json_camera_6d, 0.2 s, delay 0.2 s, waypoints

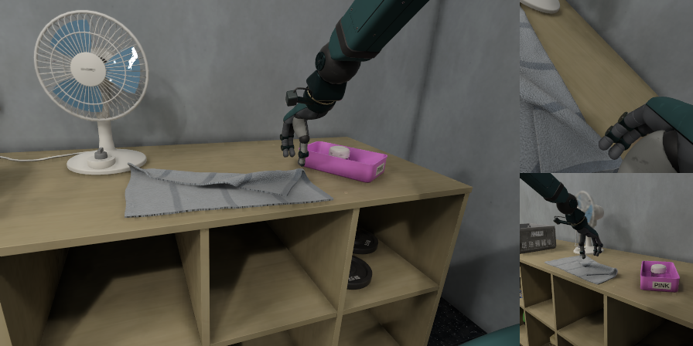R 79 -40 752, -3 94 34, -35 -33 88, 52, tips 15 13 124, 21 80 125, 4 80 125. Camera 993, 4 -94 -34
{"arm": {"position": [0.079, -0.040, 0.752], "rotation": [-0.936, 0.098, -0.340, -0.352, -0.332, 0.875], "gripper": 0.052, "thumb": [0.015, 0.013, 0.124], "index": [0.021, 0.080, 0.125], "middle": [0.004, 0.080, 0.125]}}

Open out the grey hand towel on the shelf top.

{"arm": {"position": [0.074, -0.036, 0.756], "rotation": [-0.948, 0.049, -0.313, -0.310, -0.346, 0.886], "gripper": 0.052, "thumb": [0.015, 0.013, 0.124], "index": [0.021, 0.081, 0.125], "middle": [0.004, 0.080, 0.125]}}
